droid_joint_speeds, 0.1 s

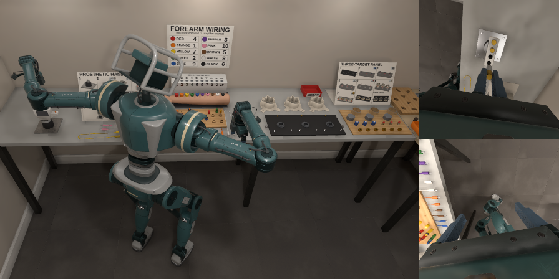R joints 103 91 -98 136 -86 94 -90, 290 -343 1023, 0 0 -100, -71 -70 0, 110. L joints 89 128 -83 74 -91 96 -113, 33 739 1035, 0 0 -100, 85 52 0, 12. Torso joints 433. Base. Camera -790 -665 2120, 65 29 -71, 46 -89 6

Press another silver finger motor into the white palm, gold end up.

[0.00, -0.01, 0.00, -0.01, 0.00, 0.00, 0.00, 0.00, 0.00, -0.01, 0.00, -0.01, 0.00, 0.00, 0.00, 1.00, 0.000, -0.030, 0.048, 0.00]
